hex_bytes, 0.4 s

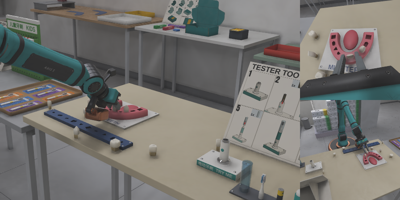R -129 545 1412, 32 69 65, 90 -2 -43, 29. Camera 1404, 1 34 94, 100 -2 0

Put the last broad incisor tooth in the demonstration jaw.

8C980073E800800800BCE
